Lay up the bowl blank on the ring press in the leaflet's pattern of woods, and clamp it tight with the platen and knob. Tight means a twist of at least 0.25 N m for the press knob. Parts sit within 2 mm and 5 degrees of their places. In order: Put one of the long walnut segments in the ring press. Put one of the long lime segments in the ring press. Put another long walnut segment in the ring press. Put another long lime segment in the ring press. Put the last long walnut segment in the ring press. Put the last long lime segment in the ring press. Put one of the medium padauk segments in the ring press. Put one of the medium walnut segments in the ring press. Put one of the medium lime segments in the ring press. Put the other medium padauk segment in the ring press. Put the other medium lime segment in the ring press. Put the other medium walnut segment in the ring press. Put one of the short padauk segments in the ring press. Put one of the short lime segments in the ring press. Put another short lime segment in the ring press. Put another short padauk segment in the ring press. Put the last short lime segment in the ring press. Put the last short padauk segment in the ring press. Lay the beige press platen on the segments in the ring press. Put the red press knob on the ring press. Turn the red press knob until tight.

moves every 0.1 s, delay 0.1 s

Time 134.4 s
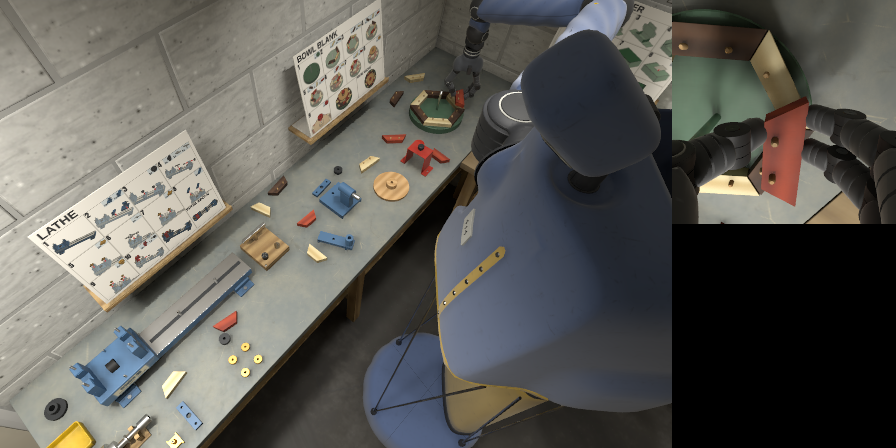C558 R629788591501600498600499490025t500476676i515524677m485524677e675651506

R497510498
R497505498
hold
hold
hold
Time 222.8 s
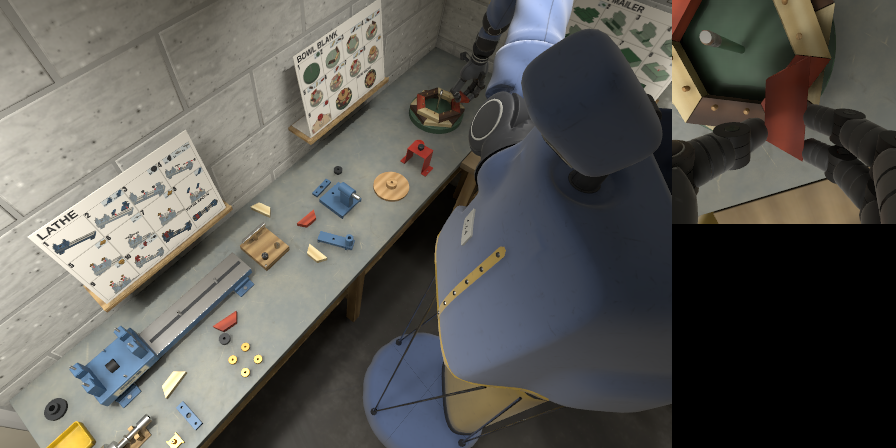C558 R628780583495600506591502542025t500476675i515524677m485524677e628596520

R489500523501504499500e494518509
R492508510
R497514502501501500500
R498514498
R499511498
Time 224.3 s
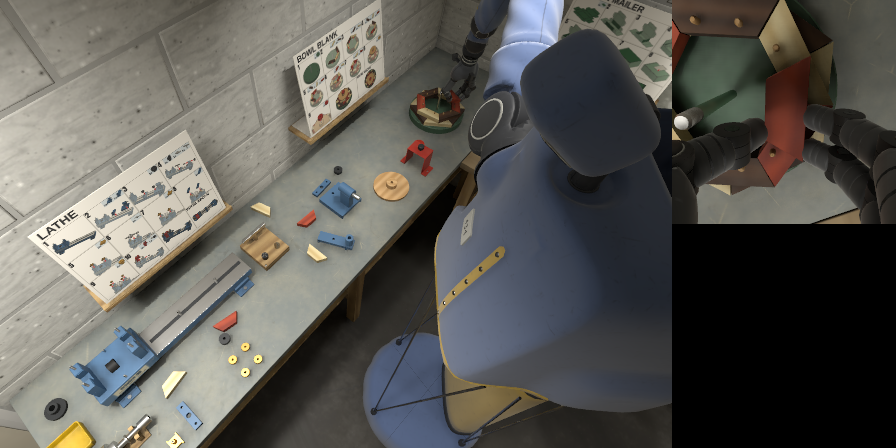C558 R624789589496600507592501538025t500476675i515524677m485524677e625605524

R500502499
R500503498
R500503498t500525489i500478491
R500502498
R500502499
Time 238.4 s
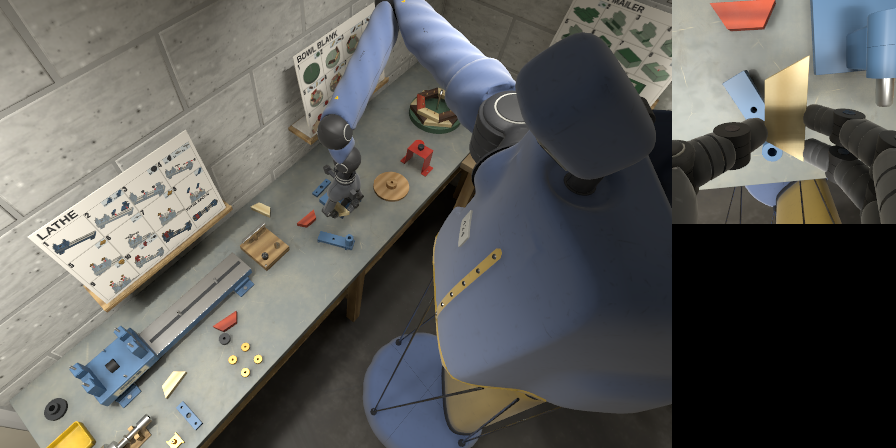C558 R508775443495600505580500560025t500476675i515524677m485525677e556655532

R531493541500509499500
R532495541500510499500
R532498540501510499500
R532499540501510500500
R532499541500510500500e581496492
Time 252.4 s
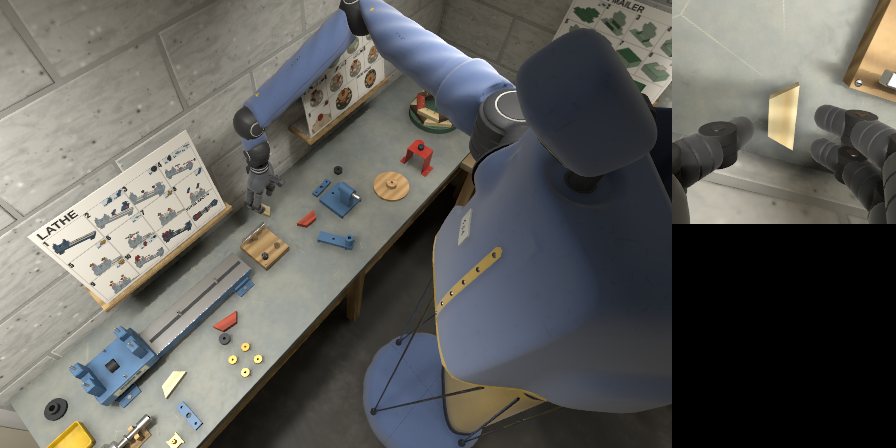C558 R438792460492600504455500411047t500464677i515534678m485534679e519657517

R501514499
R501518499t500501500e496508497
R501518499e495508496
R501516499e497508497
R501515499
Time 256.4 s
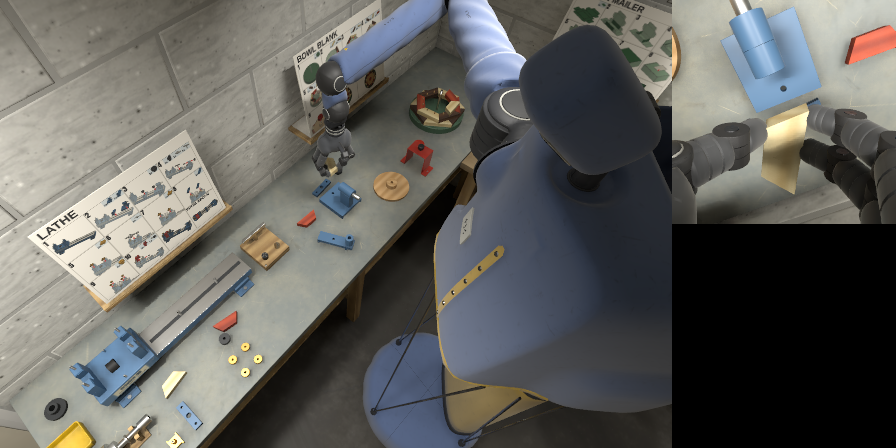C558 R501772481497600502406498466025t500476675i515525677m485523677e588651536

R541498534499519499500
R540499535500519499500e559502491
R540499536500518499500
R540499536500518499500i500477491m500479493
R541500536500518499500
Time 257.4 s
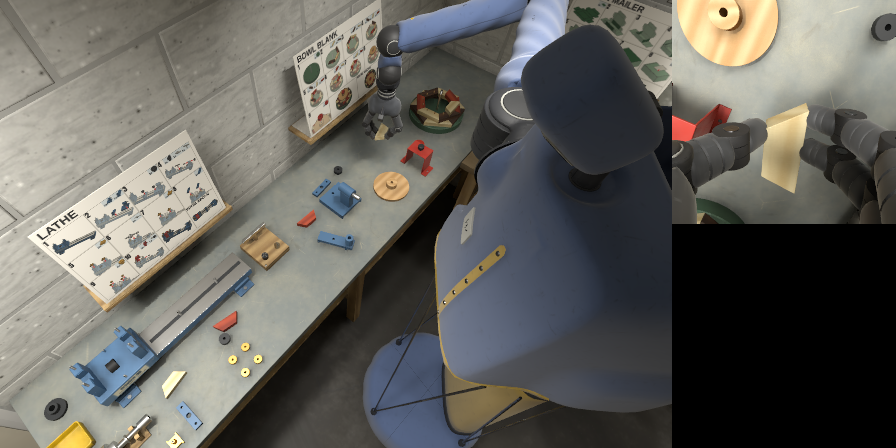C558 R545773522500600500406500535025t500476675i515525677m485523677e646650524

R535499535501519499500e525500487
R533500534501519499500e520501489
R529499536501519499500e514501492
R524499537500519499500e508502495
R521499539500518499500e502501499
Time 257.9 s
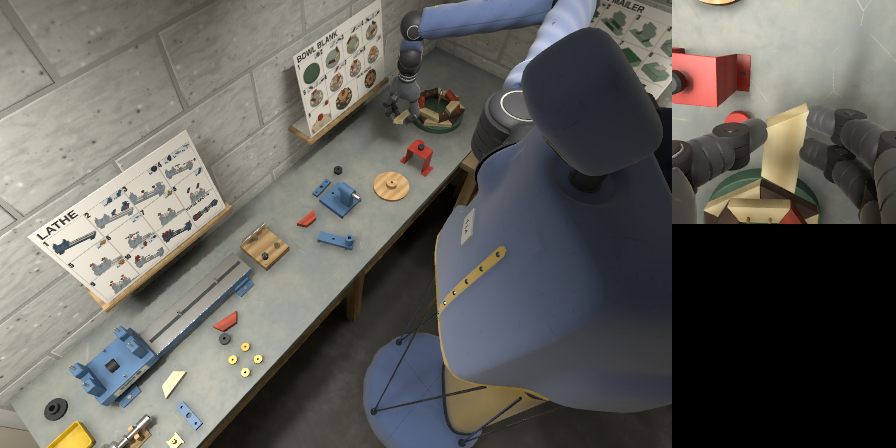C558 R564773542502600500425502566025t500476675i515525677m485523677e660650517

R519500541501518498500
R518500541502519498500
R517498542502519499500e494505503
R519500541501519499500e493509504
R520501540501519499500e490504506
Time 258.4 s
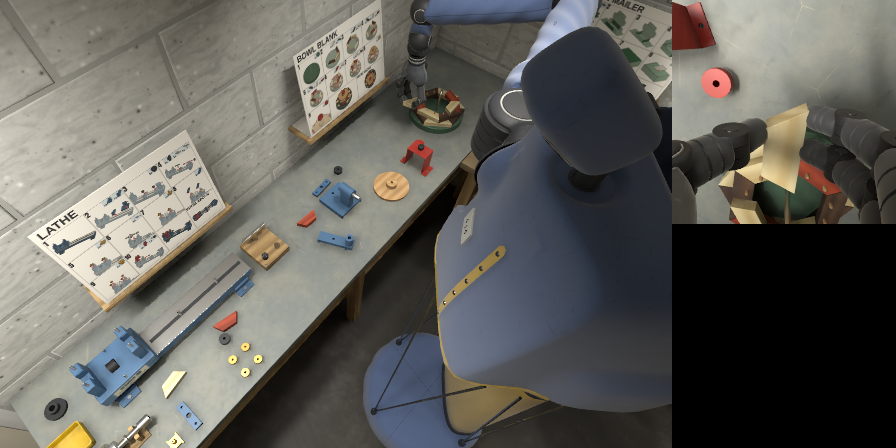C558 R576773568504600499456503590025t500476675i515525677m485523677e660651517

R522501539502518498500e489505506
R523500539502518499500e490503506
R525503537502518499500e488503507
R528504537502518498500e487507507
R532503535502515498500
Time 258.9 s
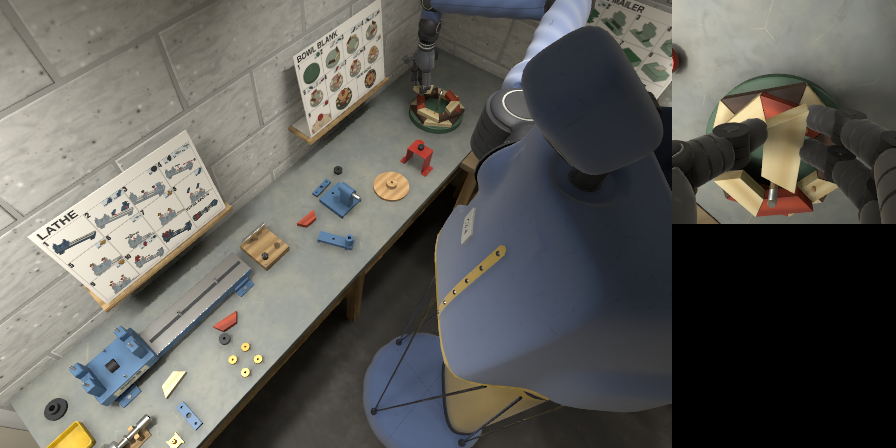C558 R587775588505600498486503599025t500476675i515525677m485523677e658653518

R536504530501511499500
R535503522501508499500e491490504
R528505512501505499500e488481507
R516511504e486485508
R504516499e486498508
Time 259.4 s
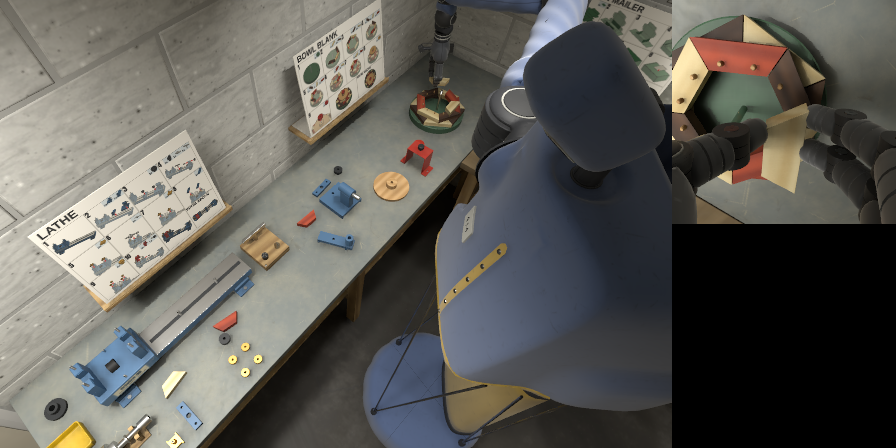C558 R606779603506600497507503600025t500476675i515525677m485523677e654647520

R499515497
R498511497
R499505498501500500500
R500501498
hold
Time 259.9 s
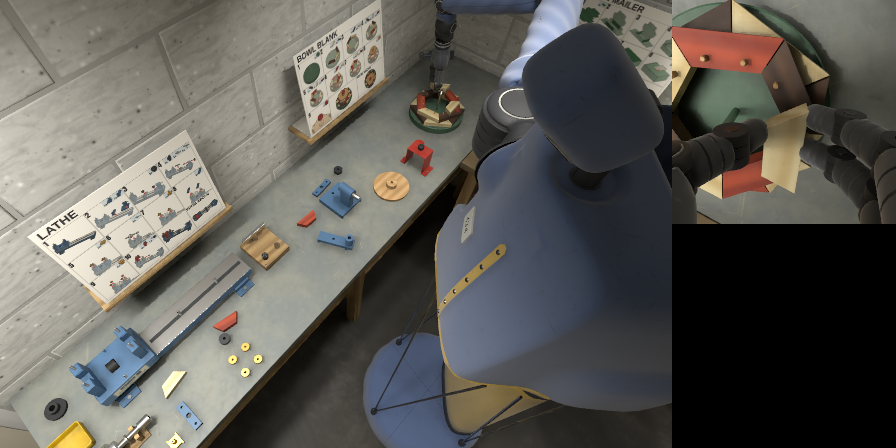C558 R606786603507600498507502600025t500476675i515525677m485523677e652648521

hold
hold
hold
R498499499
R498499498
hold
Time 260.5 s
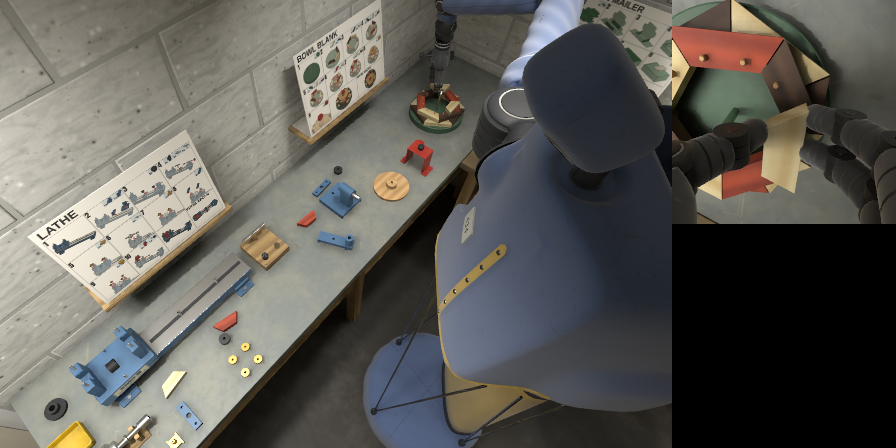C558 R606786603507600498507501600025t500476675i515525677m485523677e652648521

R499498498
hold
hold
R500500499501500499500
R500502500
R500503499501499499500
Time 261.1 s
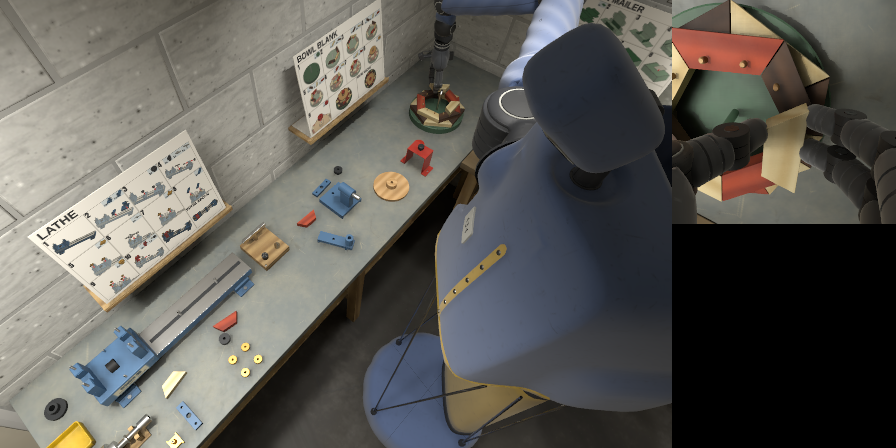C558 R606786603507600499507501600025t500476675i515525677m485523677e652648521

R499504498
R499504498
R499504498
R500503498
R500502498
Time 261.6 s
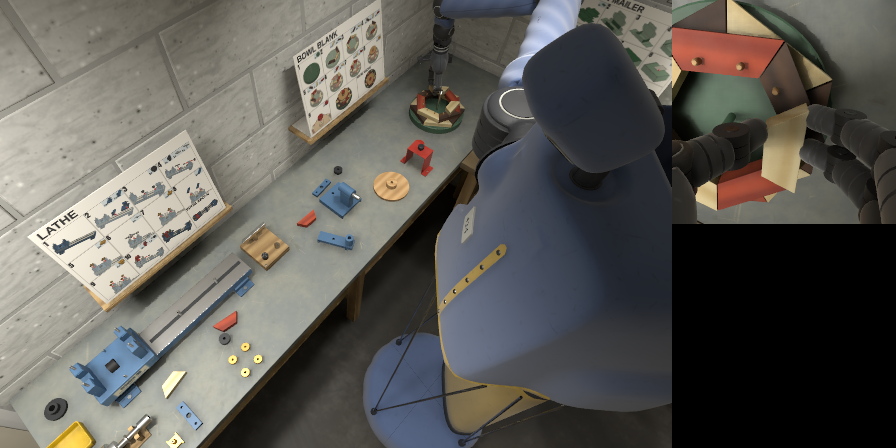C558 R605789603508600499506500600025t500476675i515525677m485523677e651649522

R500502498t500525490i500476490
R499503498
R499503499
R499502499
R500502498
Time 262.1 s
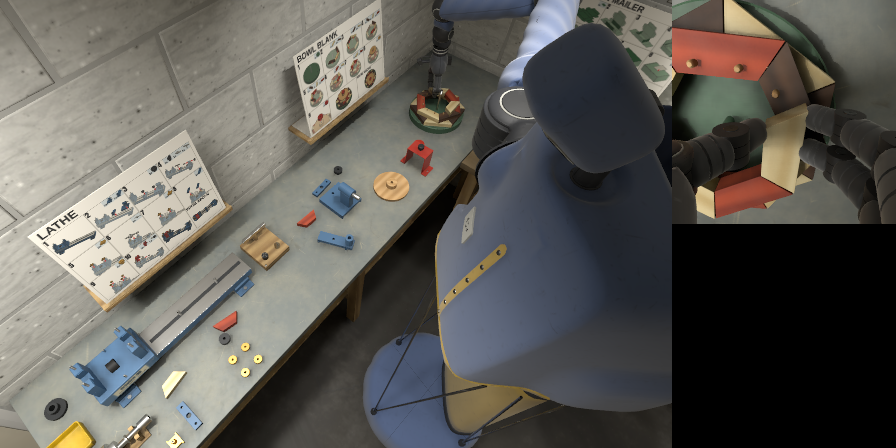C558 R605792603508600499506500600025t500475675i515524677m485523677e650650522

R500502498
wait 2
R500501498
R500500498t500520493i500483494m500485495
Rt500507498i500494499m500495499
Rt500499500i500501500m500501500
Rt500498500i500502500m500502500
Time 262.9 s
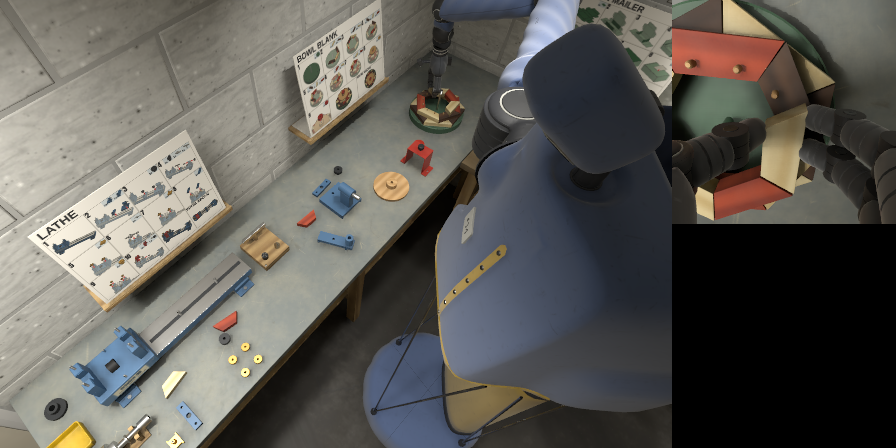C558 R605791602508600500506500600027t500474676i515524677m485523677e650650522

Rt500497500i500503500m500503500
Rt500497500i500504500m500503500
hold
Rt500500499i500505501
hold
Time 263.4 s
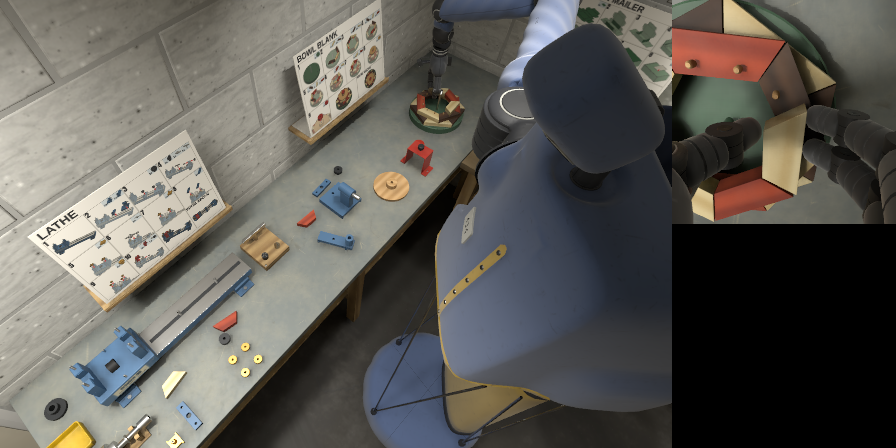C558 R605792602508600500506500600034t500470675i515527676m485527678e650650522

Ri500505502
hold
hold
Rt500500501
R500497499i500504501
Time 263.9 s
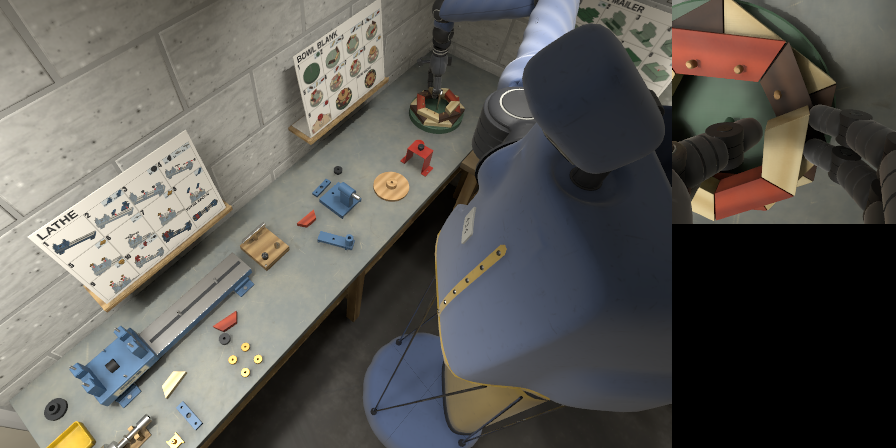C558 R605792602508600500506500600034t500471675i515528677m485527678e650650522

R500492499
R499485499t500499500i500501500m500502500
R499477498t500498500i500499500m500503500
R497473497t500497500
R494472497t500498501
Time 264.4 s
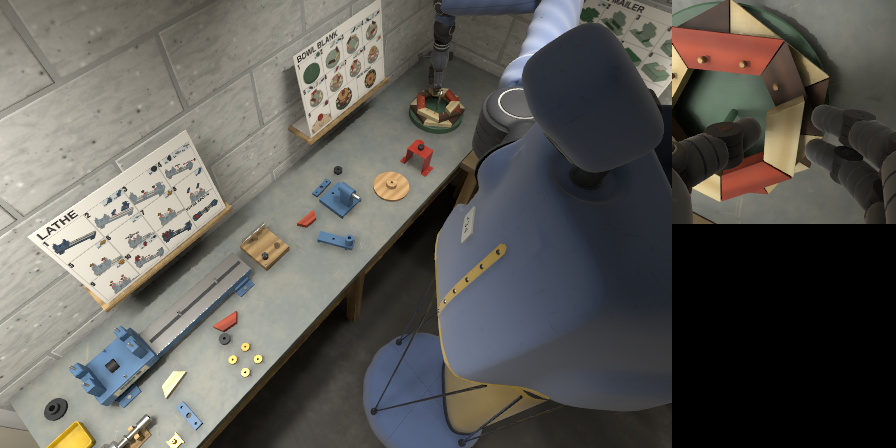C558 R605784602508600500506500600038t500470676i515531678m485529678e652647521

R487475492499498500500e496499502
R476480485499496501500t500499501i500500501
R468486476499494501500m500501500
R465491466498492501500
R465495459498492501500
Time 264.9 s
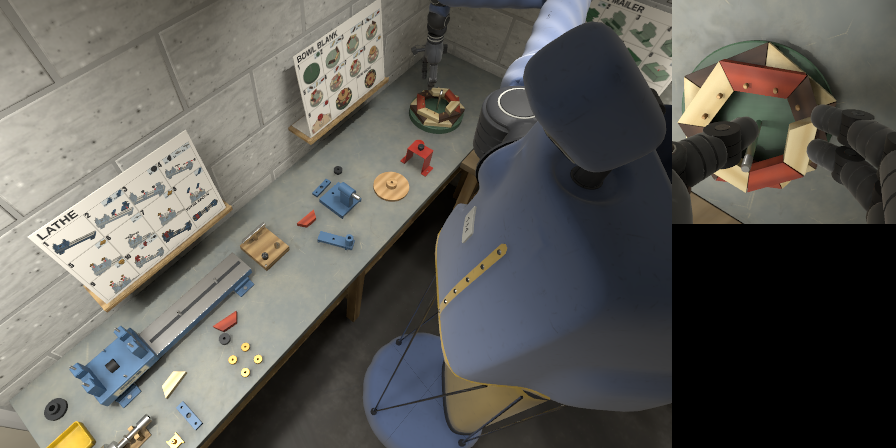C558 R592774592507600499497501600041t500468677i515531678m485531678e655644519

R467497457498492501500e499504501
R471498455498492502500t500499500i500501500e501505500
R474498454498493502500e502503499
R474499452498493502500e500502500
R475500452498492502500
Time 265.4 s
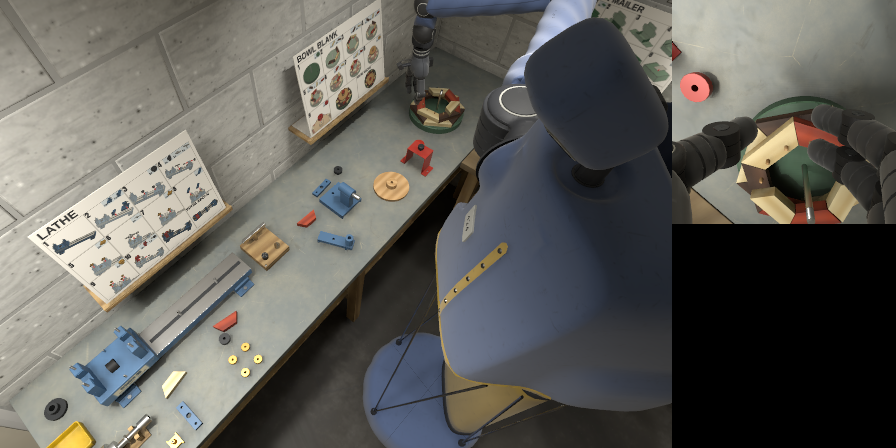C558 R577773571505600498484502599042t500467677i515531679m485531678e658644518

R473498453498492502500i500501500m500501501
R471499454498492502500e492505504
R470499456498492502500m500501500e490507506
R468498458498493502500e486506509
R465498458498492502500t500499500e481503510
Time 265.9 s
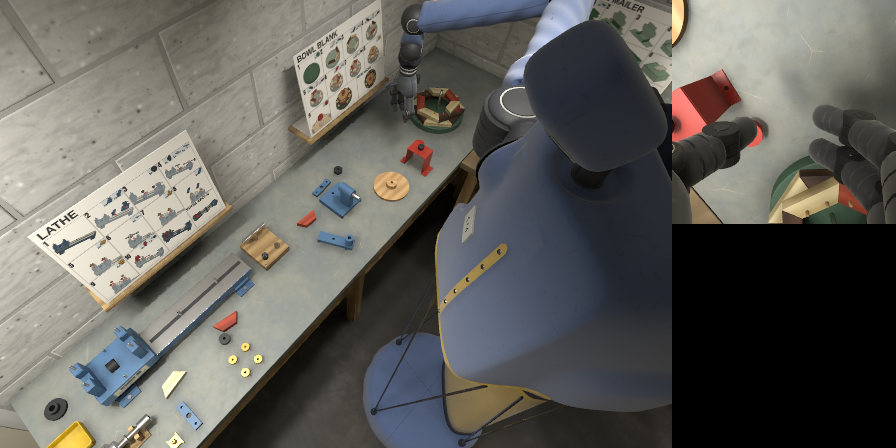C558 R560773544501600497468503595043t500467677i515532679m485532678e656645519

R465499459498491502500e478506512
R463497461498491502500e476505512
R463497462498491502500e472503513
R464498461499491502500i500501500m500501500e470504513
R463498461499491502500e468503513
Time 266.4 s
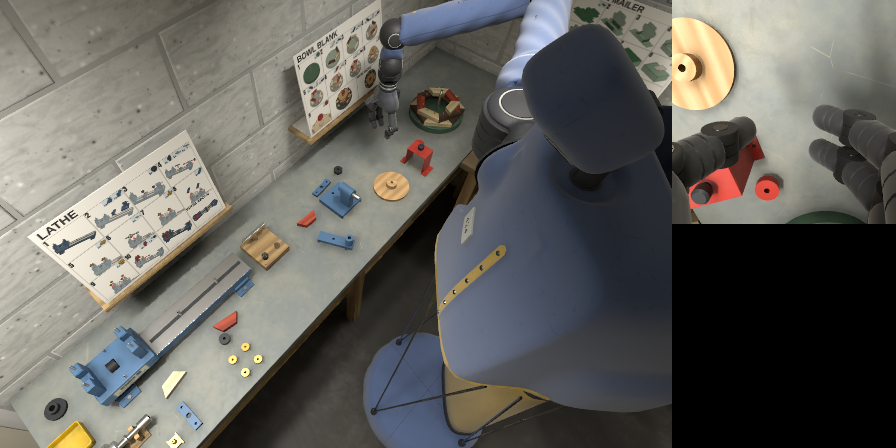C558 R542773524499600495453504588044t500466677i515532679m485532678e645647524

R464499462499491502500e466504513
R464498463499491502500e465504512
R464498462498492502500t500499500e464503511
R464498462498492502500
R464498461499493502500
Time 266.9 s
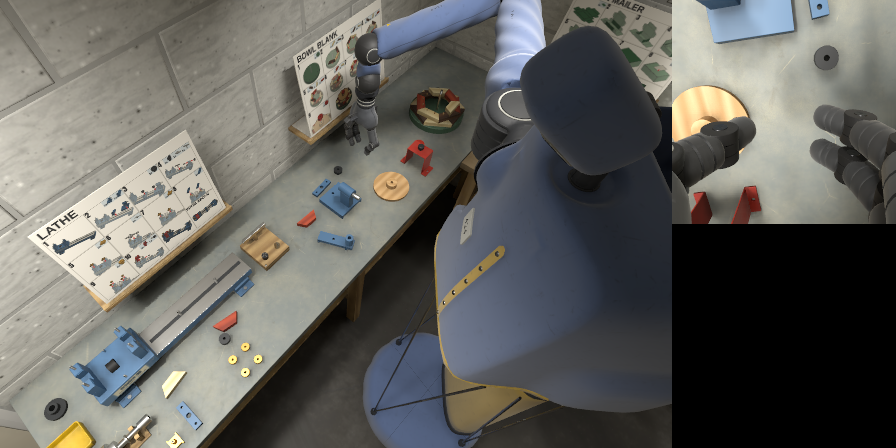C558 R520772502497600493438504579045t500465677i515533679m485533678e621649533

R465498460500494503500
R466499460499495503500t500499500i500501500m500501500
R466500460499495502500
R467503459499495502500
R468508459499496502500
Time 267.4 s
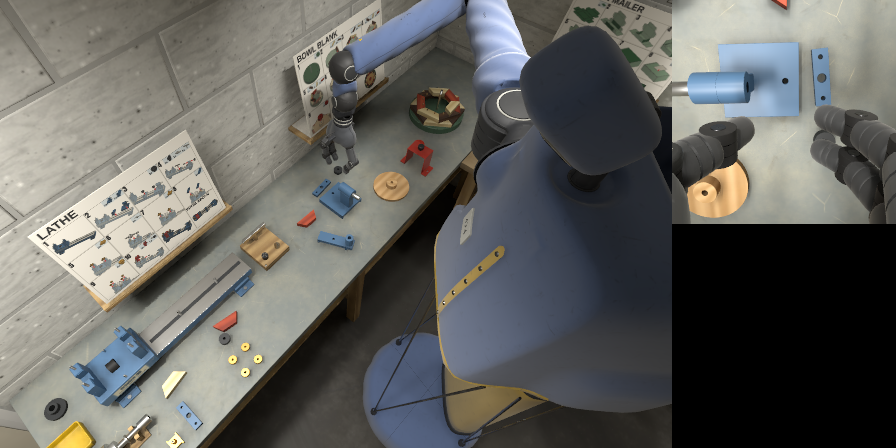C558 R500773480494599492430502572047t500464677i515534679m485534678e594651536

R469513459499497502500m500501500e449503500
R469516460499498502500e448503498
R471518463499499502500e450505495
R476521468499500502500
R481520474
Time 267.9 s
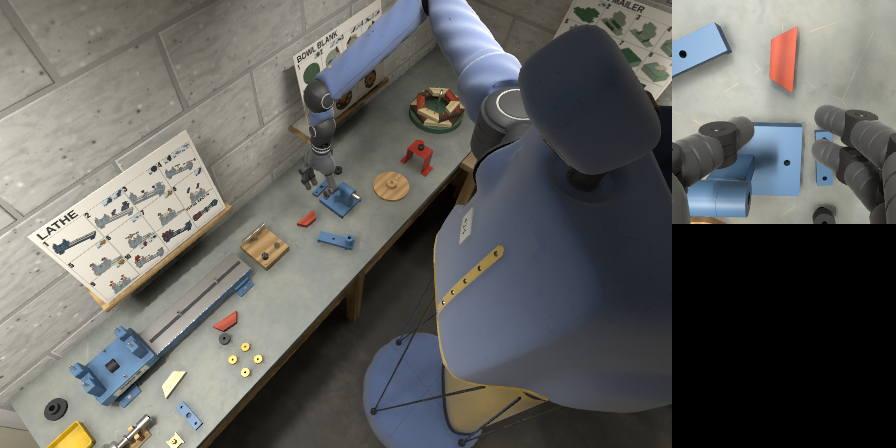C558 R484784460492599490428501570047t500464677i515534679m485535678e564654534

R486519479499500502500
R491515485
R495510490
R497505494
R500501497500500501500
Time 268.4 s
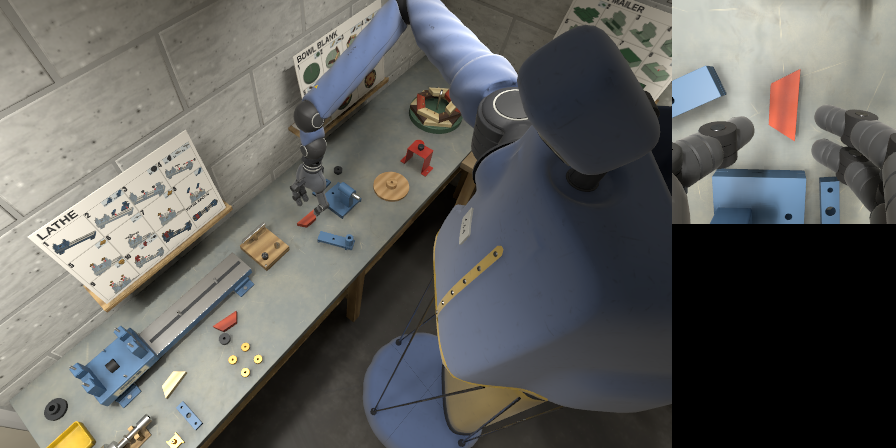C558 R478792453491599489428501570047t500464677i515534679m485535678e553658531

hold
hold
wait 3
R502498499
hold
hold
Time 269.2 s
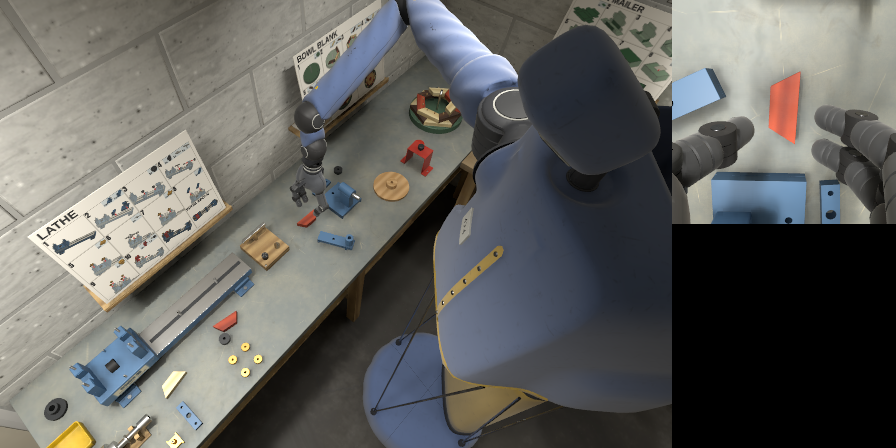C558 R478792453490599489428500569047t500464677i515534679m485535678e554658531

hold
R501503500
R502508501
R502514501
R502518501
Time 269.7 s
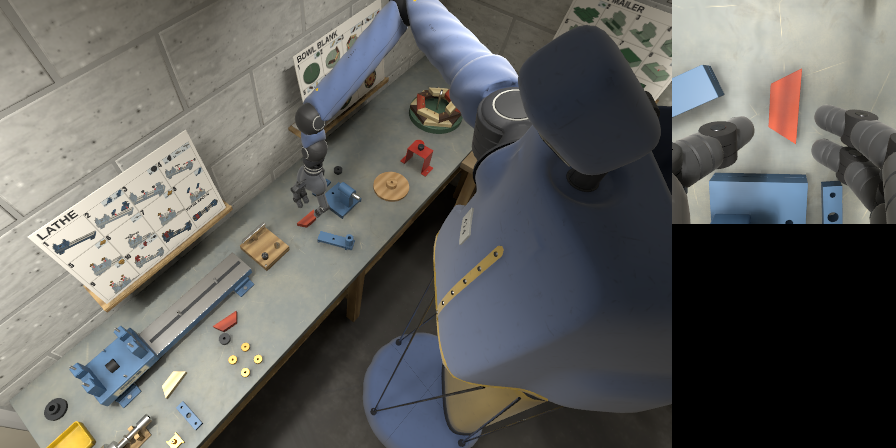C558 R479795453490599489428500569047t500464677i515534679m485535678e554659531

R502518500
R501517499t500501500m500499500e496504499
R501515500e496503499
R501513499
R501510498
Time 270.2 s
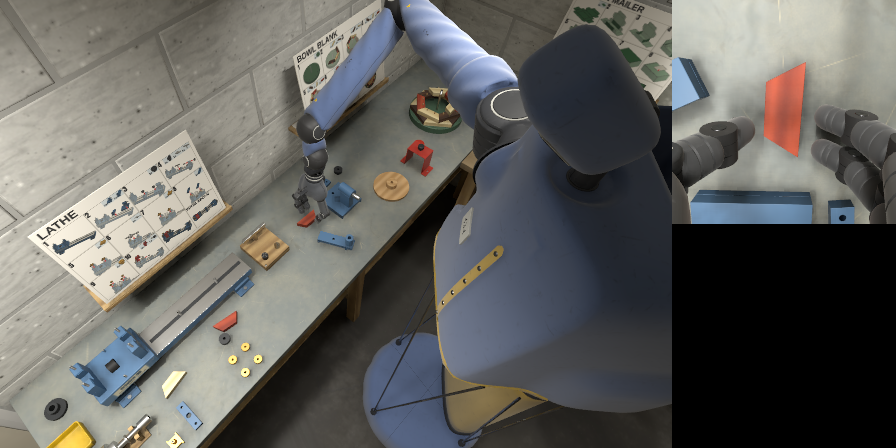C558 R479805454490599489428500569046t500465677i515534679m485534678e550662530

R501507499
hold
R501500499
hold
Rt500505500i500495500m500497501
Rt500512500i500487500m500489501
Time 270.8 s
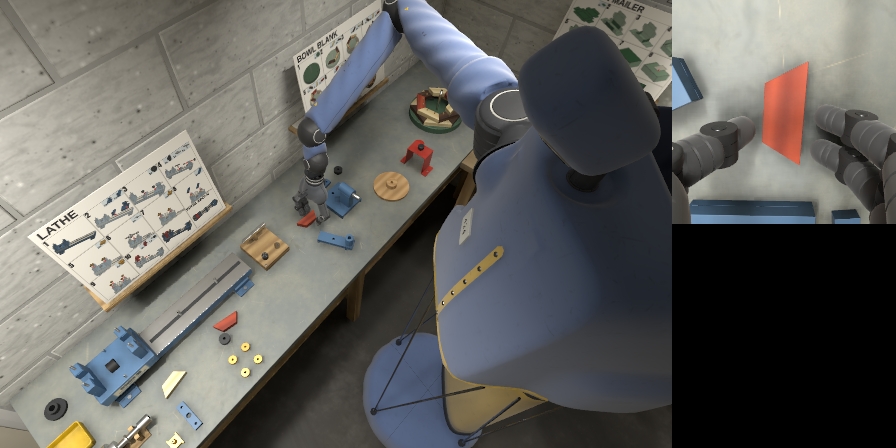C558 R479807454490599490428500569046t500465677i515534679m485534678e550663530

Rm500489500
Rt500506500i500493500m500493500
Rt500500499i500499499m500494499
Rt500510497i500491497m500493498
Rt500518493i500485495m500487496
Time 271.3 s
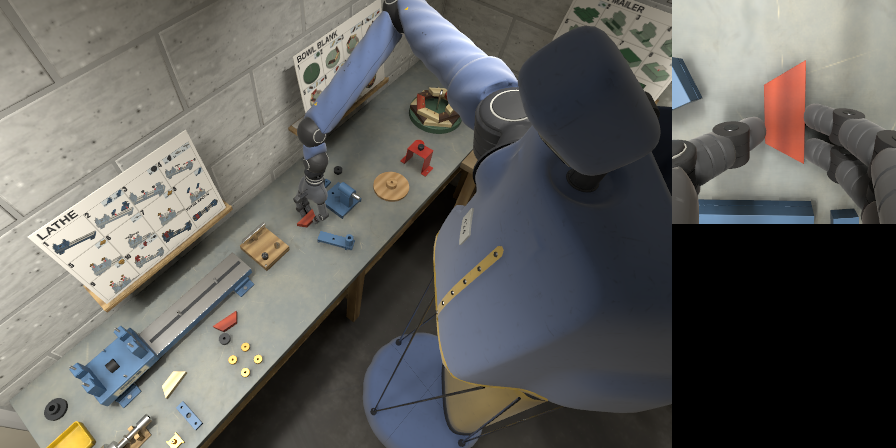C558 R479807454490599490428500569029t500474677i515525679m485527678e550663530

Rt500523491i500481494m500484495
hold
Rt500520492
Ri500482494
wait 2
Rt500510497i500491497m500492498
Rt500499500i500499500m500499500
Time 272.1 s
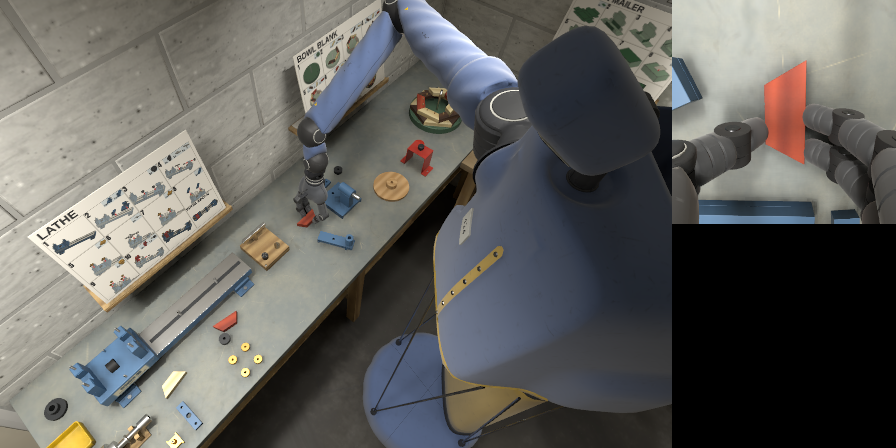C558 R479807454490599490428500569026t500476676i515524679m485526678e550663530

Rt500499500i500501500m500501500
Rt500498500i500503500m500503500
Rt500497500i500504500m500504500
Rt500496500i500506500m500506501
Rt500496500i500504500m500507501
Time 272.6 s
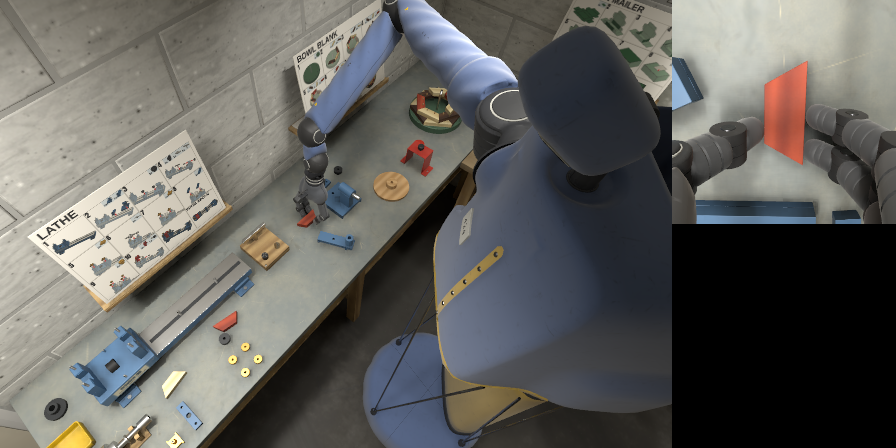C558 R479808454490599489428500569034t500471677i515529679m485527677e550663530

Rm500508501
Ri500500499m500508501
hold
R501500500m500506502
R502500500501500499500
R502501501
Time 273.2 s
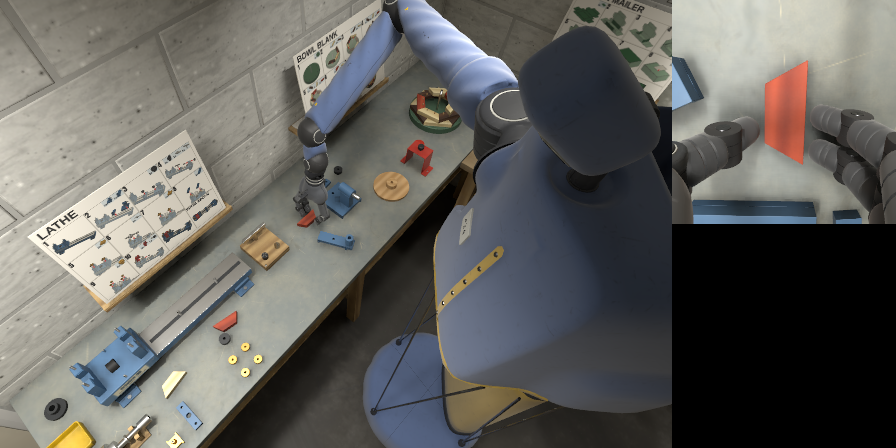C558 R479807454490599490428500570040t500468677i515530678m485532677e549663530

hold
Rt500505500i500496500m500499501
Rm500490501
Rt500505500i500496501
Rt500505500i500496500m500495500
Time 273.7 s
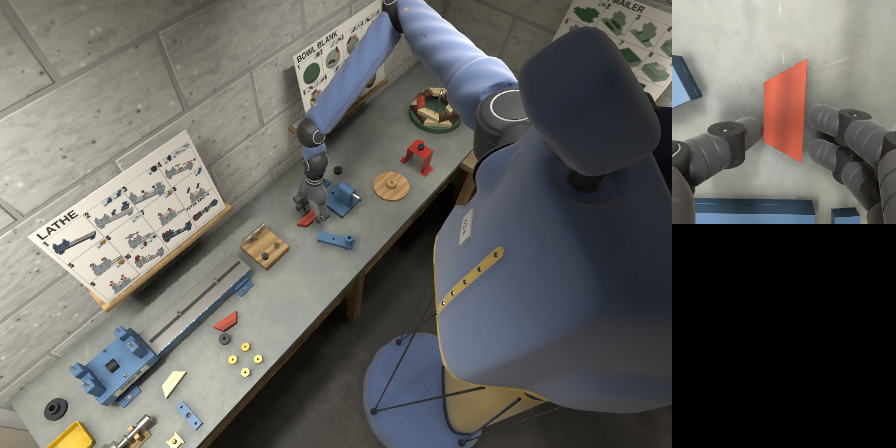C558 R479807454490599491428499569033t500473677i515527678m485530678e549663530

Ri500495500m500494500
Rt500505499i500496499m500494499
Rt500515494i500488496m500486496
Rt500525489i500481493m500478493
Rt500523490
hold
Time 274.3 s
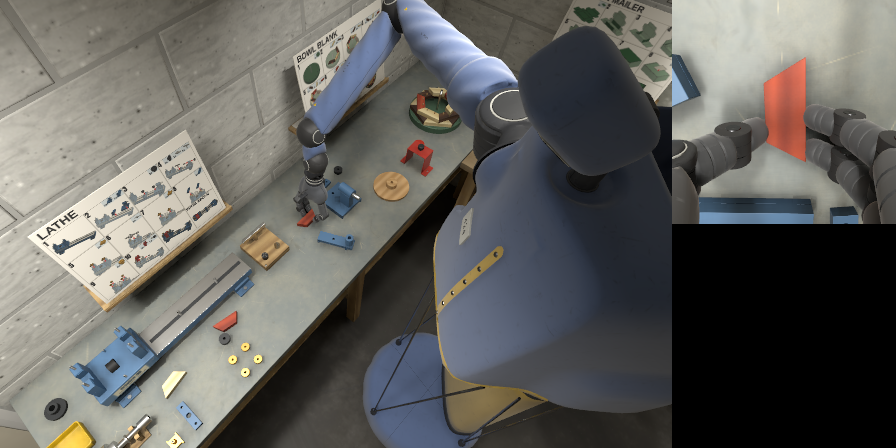C558 R479807454490599491428499569026t500477676i515524678m485527678e549663530

hold
R502498498
R502495499m500480494
R501491499t500519492i500483494m500482494
R500487499t500515495i500487496m500486496
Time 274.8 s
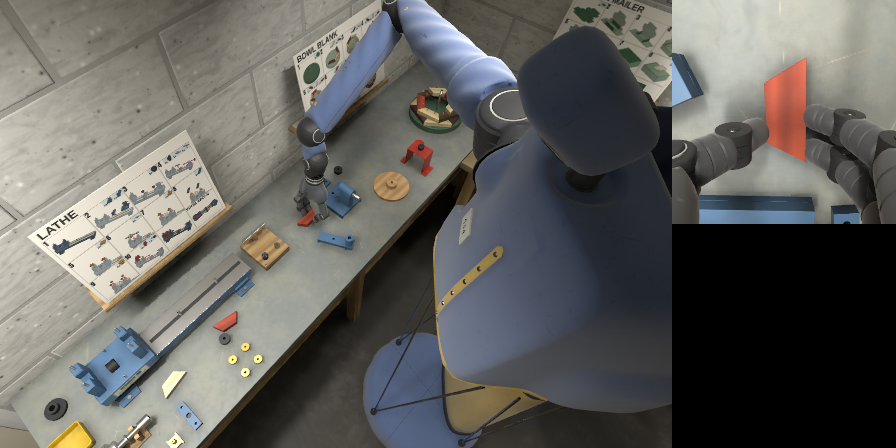C558 R479806454491599490428500569026t500477676i515524678m485526678e550662530

R500488499
R501491499
Rt500515494
hold
hold
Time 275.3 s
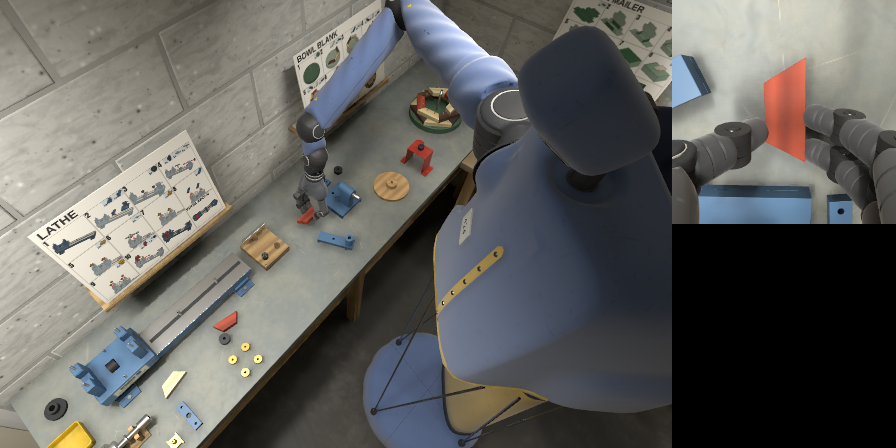C558 R479803454491599490428500569026t500476676i515524678m485526678e551661530

R501493499
R501487499
R502481500
R504475502
R507470507e520487506
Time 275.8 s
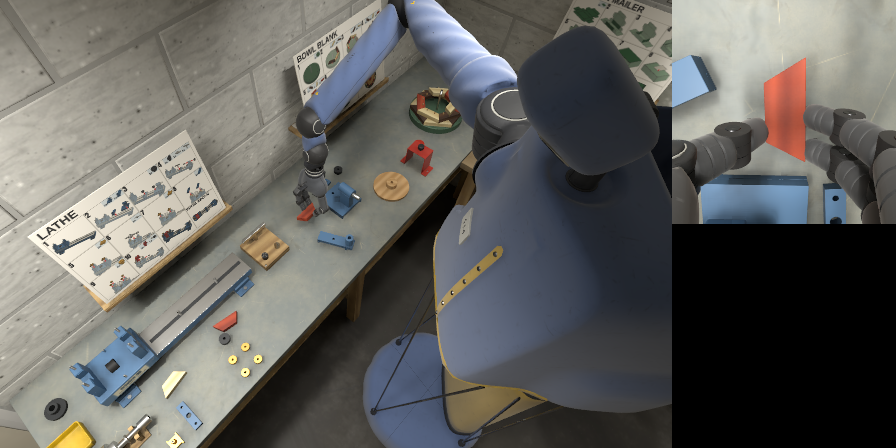C558 R480795455491599490428500570026t500476676i515524678m485526678e555659532

R511467514t500516494i500486496e528485507
R517466521t500519493i500485495m500484495
R522468527500499500500t500521491i500483494m500482494
R526470533t500522491i500482494m500481494
R529474536500499499500t500521491
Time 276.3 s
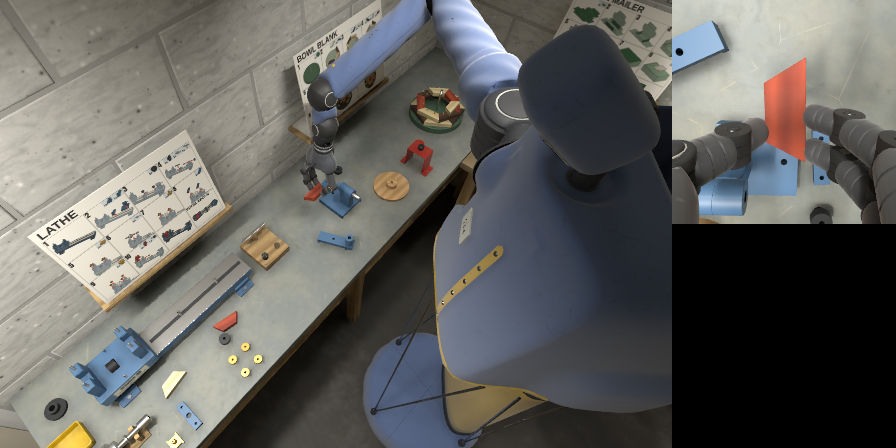C558 R488780466490599490427500569026t500477676i515524678m485526678e572653535

R531480537500499499500
R533486537
R535493536500499500500
R536497536t500519493i500484495m500484495e555500492
R537498537501499500500t500517494i500486495m500486496e554501491
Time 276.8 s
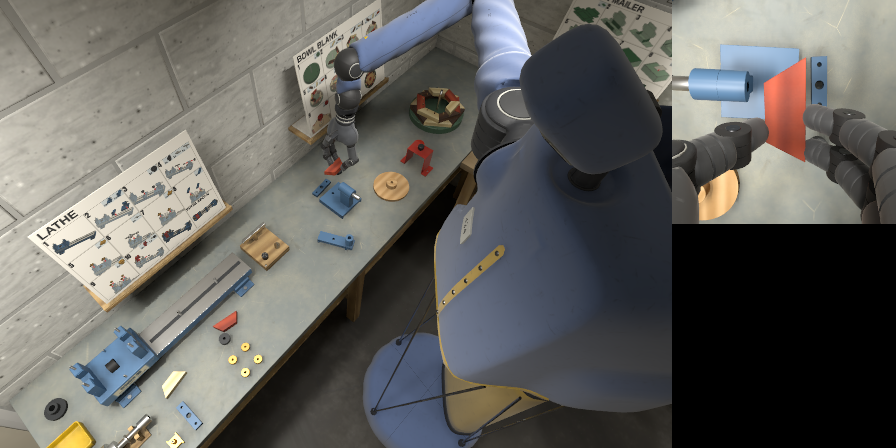C558 R508772489490599489426500568026t500476676i515524678m485526678e611650534

R536498536501499500500t500514495i500488496m500487497e550498490
R537499536e547497488
R538499536500499500500m500487496e545498487
R538499537e542497486
R538499538501499500500t500515495e539496486
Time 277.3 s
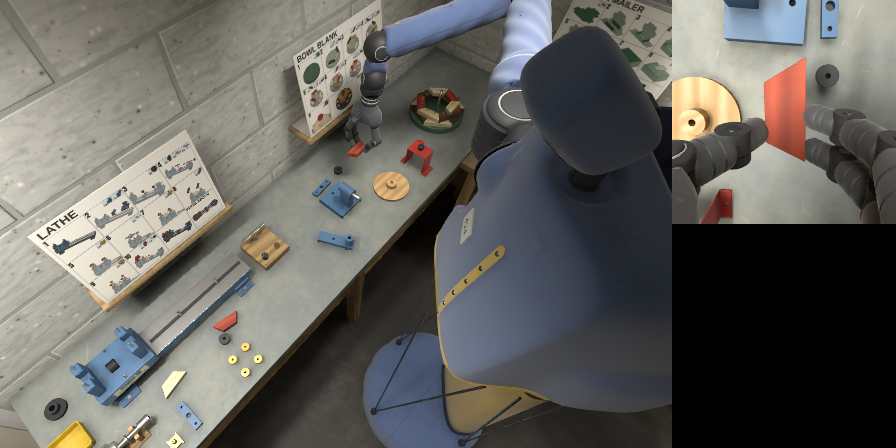C558 R526772508490599489425500566026t500476676i515524678m485526678e633649529

R537499536501499500500t500517493i500486495m500485495e535496486
R537499535t500514495i500489496m500488496e532497486
R537499534500499500500e529496487
R538500535e526495487
R537500536e521496488
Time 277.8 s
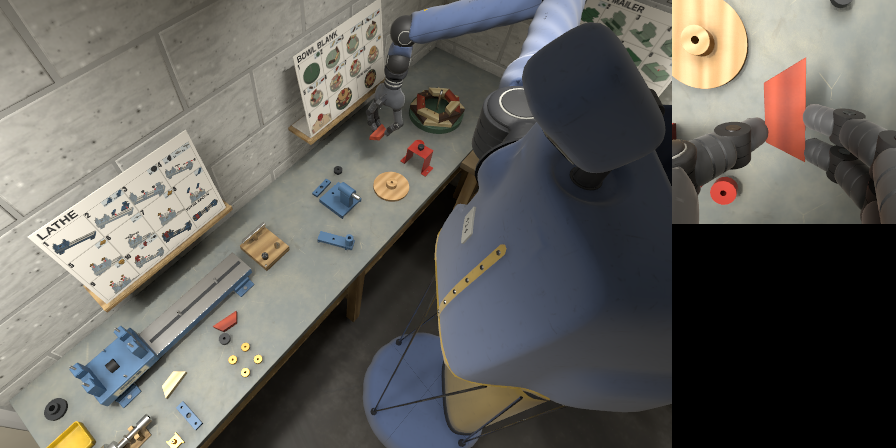C558 R546772528490599489424500565026t500476676i515524678m485526678e653647521

R536500536501499500500i500488496e518494490
R535499537e514494491
R534500538501499500500e509494494
R531501541t500516494i500487496m500487496e503499497
R527500544501499500500t500518493i500485495m500485495e496497502
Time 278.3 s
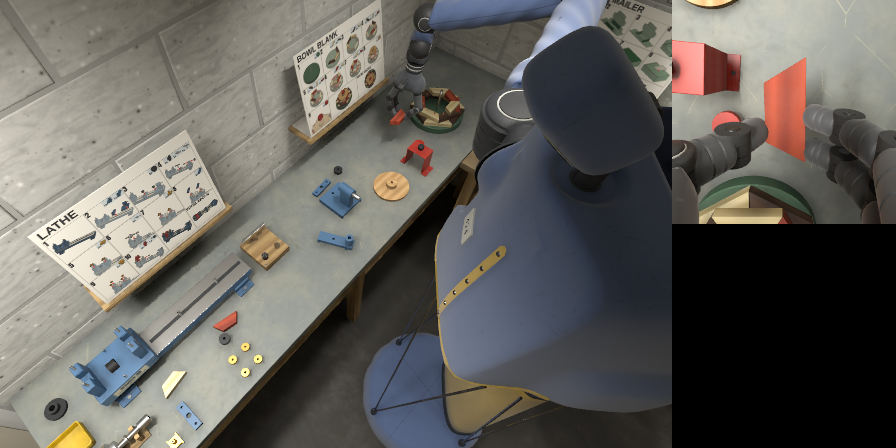C558 R566773550490599489423499563026t500476676i515524678m485526678e663644515

R524502544500498499500t500516494i500487496m500487496e492500506
R522501545e486497509
R522503545501499500500t500518493i500486495m500485495e485500509
R524501545t500520492i500484495m500483495e485499509
R529502541t500518493i500486495m500485495e485500508
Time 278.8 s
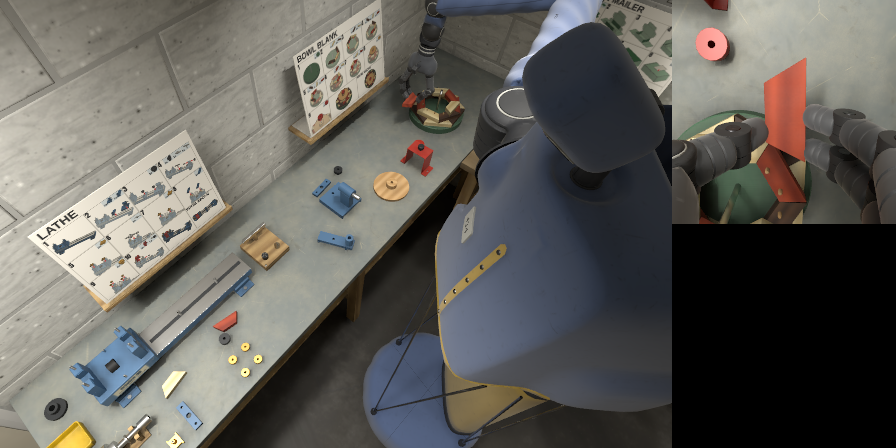C558 R579774575490599488421499561026t500476676i515524678m485526678e661642516

R533503538501501499500t500520492i500484495m500483495e486502508
R532501535501503499500t500517493i500486495m500485495
R530502532501504499500t500520492i500484495m500484495
R526506525500503499500i500483494m500483494
R519507519500503499500t500521491m500482494
